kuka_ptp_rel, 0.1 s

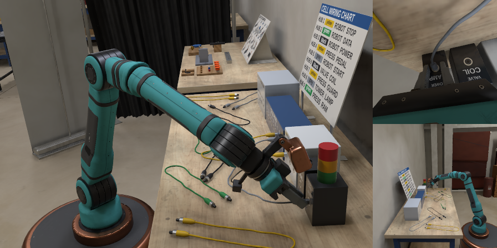R joints 41 20 87 44 48 -70, 809 -505 59, 71 6 -70, -9 100 0, 27. Base. Camera 673 -1350 608, -14 92 -37, 99 12 -8

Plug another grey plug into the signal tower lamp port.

GRIP(24.2)
